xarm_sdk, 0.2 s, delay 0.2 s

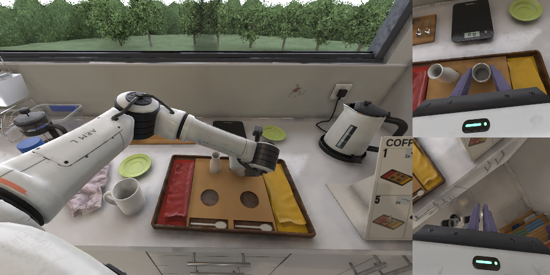R 326 -302 148, 14 -5 -99, -31 -95 0, 10. L 589 100 44, 55 26 -79, 43 -90 0, 53. Base. Head 26 39. Camera 147 37 526, 70 34 -63, 44 -90 0
right.set_servo_cartesian([325.6, -302.1, 148.4, 180.0, -8.5, -17.9])
right.set_gripper_position(66)
left.set_servo_cartesian([589.3, 100.4, 43.6, 180.0, -37.5, 25.7])
left.set_gripper_position(353)
base.move(0.0, 0.0, 0.0)
head.move(25.8, 39.0)

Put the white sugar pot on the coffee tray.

left.set_gripper_position(452)
